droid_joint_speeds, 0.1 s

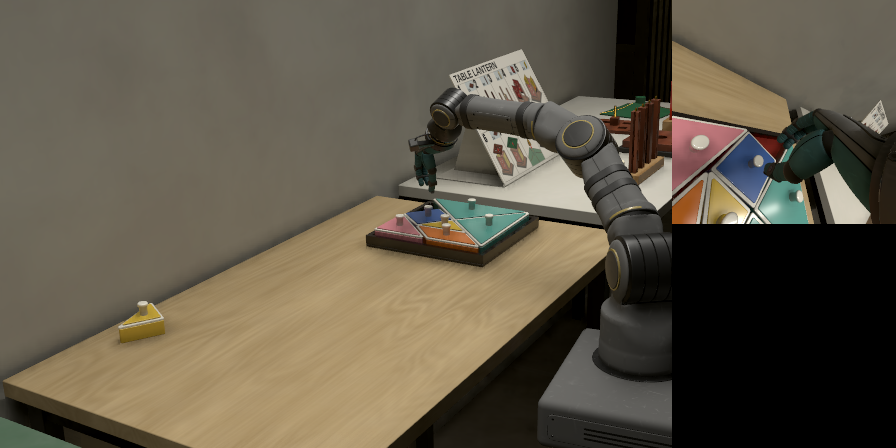R joints -121 -54 -123 53 -67 57 36, 571 -372 911, 1 -7 -100, 69 -72 6, 32, tips 12 17 105, 17 62 105, 4 62 105. Torso joints 404. Base. Camera -189 1501 1497, 44 -84 -31, -89 -45 -4

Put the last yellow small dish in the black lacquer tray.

[0.00, 0.04, -0.17, 0.13, 0.09, -0.15, 0.07, 0.60, 0.000, 0.000, 0.000, 0.000, 0.000, 0.000, 0.000, 0.000, 0.000, 0.042, 0.000, 0.000, 0.00]
